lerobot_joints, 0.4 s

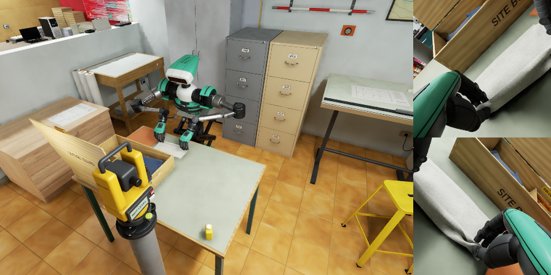R joints 87 30 -78 120 38 -88 72, 498 19 832, 6 1 -100, 98 20 6, 3, tips 17 37 124, 22 56 126, 3 54 126, -13 48 122, -28 50 109. L joints 110 78 -100 133 55 -57 53, 499 215 832, 7 -1 -100, -98 20 -7, 0, tips 17 -40 123, 21 -56 126, 4 -54 125, -13 -48 122, -28 -51 109. Torso joints 141. Base. Camera 1559 975 1862, -71 -38 -59, -47 88 -1
{"right_j1.pos": 86.8, "right_j2.pos": 29.8, "right_j3.pos": -77.7, "right_j4.pos": 119.7, "right_j5.pos": 38.3, "right_j6.pos": -88.4, "right_j7.pos": 72.1, "right_grip.pos": 3, "right_thumb_x.pos": 17.2, "right_thumb_y.pos": 37.1, "right_thumb_z.pos": 124.2, "right_index_x.pos": 22.0, "right_index_y.pos": 55.9, "right_index_z.pos": 126.5, "right_middle_x.pos": 3.1, "right_middle_y.pos": 54.3, "right_middle_z.pos": 126.0, "right_ring_x.pos": -12.8, "right_ring_y.pos": 47.8, "right_ring_z.pos": 121.6, "right_little_x.pos": -27.8, "right_little_y.pos": 49.8, "right_little_z.pos": 109.2, "left_j1.pos": 109.5, "left_j2.pos": 78.3, "left_j3.pos": -99.7, "left_j4.pos": 132.6, "left_j5.pos": 55.0, "left_j6.pos": -57.5, "left_j7.pos": 53.2, "left_grip.pos": 0, "left_thumb_x.pos": 16.6, "left_thumb_y.pos": -39.8, "left_thumb_z.pos": 122.7, "left_index_x.pos": 21.1, "left_index_y.pos": -56.5, "left_index_z.pos": 126.0, "left_middle_x.pos": 4.3, "left_middle_y.pos": -53.6, "left_middle_z.pos": 125.1, "left_ring_x.pos": -12.7, "left_ring_y.pos": -48.3, "left_ring_z.pos": 121.6, "left_little_x.pos": -27.7, "left_little_y.pos": -50.7, "left_little_z.pos": 109.2, "t1.pos": 141.5, "forward.pos": 0.0, "left.pos": 0.0, "turn_left.pos": 0.0}

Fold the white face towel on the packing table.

{"right_j1.pos": 85.3, "right_j2.pos": 30.1, "right_j3.pos": -78.9, "right_j4.pos": 120.8, "right_j5.pos": 36.5, "right_j6.pos": -88.4, "right_j7.pos": 73.3, "right_grip.pos": 30, "right_thumb_x.pos": 15.5, "right_thumb_y.pos": 18.0, "right_thumb_z.pos": 124.2, "right_index_x.pos": 21.1, "right_index_y.pos": 71.8, "right_index_z.pos": 125.5, "right_middle_x.pos": 4.3, "right_middle_y.pos": 76.9, "right_middle_z.pos": 125.7, "right_ring_x.pos": -13.9, "right_ring_y.pos": 72.9, "right_ring_z.pos": 122.8, "right_little_x.pos": -29.1, "right_little_y.pos": 76.9, "right_little_z.pos": 110.4, "left_j1.pos": 107.7, "left_j2.pos": 79.4, "left_j3.pos": -100.6, "left_j4.pos": 134.0, "left_j5.pos": 52.3, "left_j6.pos": -56.4, "left_j7.pos": 54.5, "left_grip.pos": 32, "left_thumb_x.pos": 14.7, "left_thumb_y.pos": -17.8, "left_thumb_z.pos": 124.7, "left_index_x.pos": 21.0, "left_index_y.pos": -74.6, "left_index_z.pos": 126.0, "left_middle_x.pos": 4.3, "left_middle_y.pos": -76.9, "left_middle_z.pos": 126.1, "left_ring_x.pos": -12.7, "left_ring_y.pos": -75.0, "left_ring_z.pos": 122.8, "left_little_x.pos": -28.8, "left_little_y.pos": -74.4, "left_little_z.pos": 110.4, "t1.pos": 141.3, "forward.pos": -0.2, "left.pos": 0.0, "turn_left.pos": 0.0}
